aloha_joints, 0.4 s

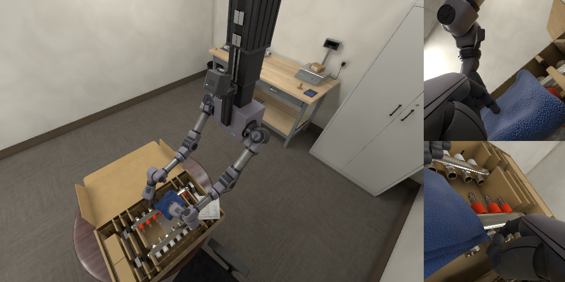R joints 46 -13 38 4 -50 -32, 699 -87 96, 5 -8 -100, 82 58 0, 0, tips 33 78 94, 26 110 121, 5 40 64, -11 37 59, -27 36 54. L joints 39 1 47 70 -74 -94, 621 64 100, 21 -49 -85, -15 84 -52, 38, tips 15 -9 124, 24 -82 126, 5 -44 74, -11 -40 66, -27 -38 59. Torso joints 496. Base. Camera 717 580 1338, -43 -50 -75, -77 64 1
[0.674, 0.009, 0.823, 1.214, -1.291, -1.648, 0.40, 0.015, -0.009, 0.124, 0.024, -0.082, 0.126, 0.005, -0.044, 0.074, -0.011, -0.040, 0.066, -0.027, -0.038, 0.059, 0.805, -0.232, 0.666, 0.075, -0.873, -0.560, 0.00, 0.033, 0.078, 0.094, 0.026, 0.110, 0.121, 0.005, 0.040, 0.064, -0.011, 0.037, 0.059, -0.027, 0.036, 0.054, 0.496, 0.000, 0.000, 0.000]

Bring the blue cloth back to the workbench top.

[0.670, 0.009, 0.844, 1.210, -1.297, -1.632, 0.31, 0.015, -0.013, 0.124, 0.023, -0.073, 0.126, 0.005, -0.044, 0.074, -0.012, -0.040, 0.066, -0.027, -0.037, 0.059, 0.805, -0.232, 0.666, 0.075, -0.873, -0.560, 0.00, 0.033, 0.078, 0.094, 0.026, 0.111, 0.121, 0.005, 0.040, 0.063, -0.011, 0.037, 0.059, -0.027, 0.036, 0.054, 0.496, 0.000, 0.000, 0.000]
